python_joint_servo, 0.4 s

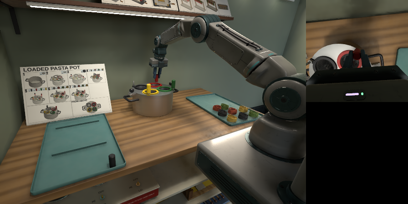R joints -7 57 -9 49 8 62 0, 791 40 1062, 21 0 -98, -1 -100 0, 21. Torso joints 616. Base. Camera -141 531 1308, 83 -42 -38, -44 -90 2
arm.servo_j([-0.126, 0.998, -0.166, 0.861, 0.144, 1.080, 0.005])
arm.gripper.move(0.021)
torso.move(0.616)
base.move(0.000, 0.000, 0.000)

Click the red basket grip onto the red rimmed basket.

arm.servo_j([-0.127, 0.995, -0.168, 0.850, 0.141, 1.095, 0.007])
arm.gripper.move(0.000)
